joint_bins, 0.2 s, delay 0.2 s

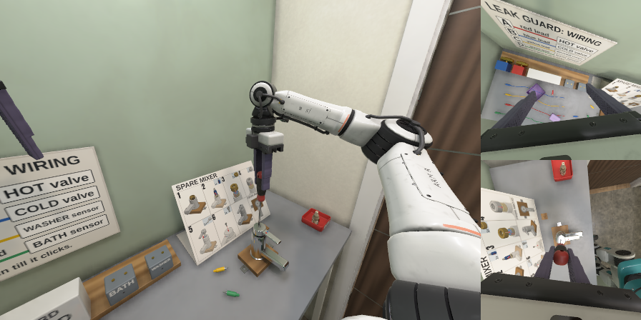R joints 145 66 -122 92 -71 109 133, 406 -435 315, 0 -4 -100, -94 35 -1, 31. L joints 124 7 -81 47 98 -106 65, 567 64 459, 31 -8 -95, 33 -93 19, 128. Torso joints 391. Base. Camera 135 -66 552, 66 -67 -33, -71 -70 0

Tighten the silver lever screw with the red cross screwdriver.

125 130 135 130 125 130 83 0 128 128 128 127 128 128 128 255 128 128 128 128
